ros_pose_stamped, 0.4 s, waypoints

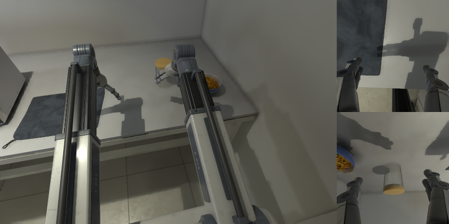R 698 -174 167, 58 3 -82, -5 100 0, 126, tips 0 -75 145, 12 74 146, -12 74 146. L 684 170 98, 0 0 -100, 0 -100 0, 126, tips 0 75 145, 12 -74 147, -12 -74 147. Camera 39 -16 666, 65 -14 -74, -21 -98 0
right_pose: {position: {x: 0.6975, y: -0.1742, z: 0.1667}, orientation: {x: -0.024, y: 0.953, z: 0.009, w: 0.303}}
right_gripper: {position: 0.1261}
right_thumb: {thumb_x: 0.0000, thumb_y: -0.0753, thumb_z: 0.1448}
right_index: {index_x: 0.0115, index_y: 0.0745, index_z: 0.1462}
right_middle: {middle_x: -0.0115, middle_y: 0.0739, middle_z: 0.1463}
left_pose: {position: {x: 0.6837, y: 0.1702, z: 0.0976}, orientation: {x: -1.000, y: 0.000, z: 0.001, w: 0.000}}
left_gripper: {position: 0.1261}
left_thumb: {thumb_x: 0.0000, thumb_y: 0.0752, thumb_z: 0.1454}
left_index: {index_x: 0.0115, index_y: -0.0741, index_z: 0.1465}
left_middle: {middle_x: -0.0115, middle_y: -0.0741, middle_z: 0.1465}

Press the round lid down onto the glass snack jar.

finished: true
